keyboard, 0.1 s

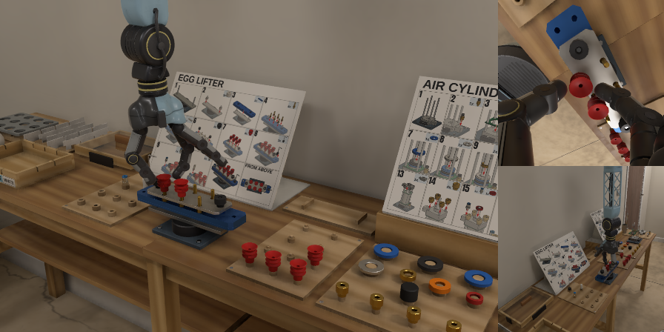R -188 459 1141, 5 100 2, 94 -5 35, 35, tips 0 -30 176, 30 121 160, 0 28 178, -30 124 157. Base. Camera 1381, 0 36 93, 100 1 0

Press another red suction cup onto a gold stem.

> d1 r7 x1
